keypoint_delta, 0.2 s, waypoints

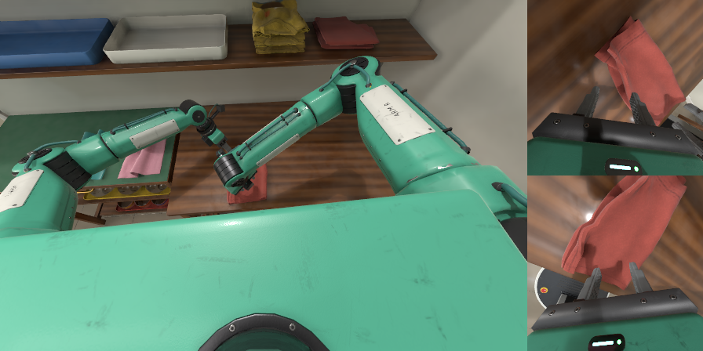R -64 620 278, 12 96 26, 67 -27 70, 50. L -157 625 440, 37 93 -4, 63 -28 -72, 55. Base. Camera 1466, 0 90 45, 100 0 0

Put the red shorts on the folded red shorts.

R527498515493502484486505504 L500499484485506494501497509 B500500500
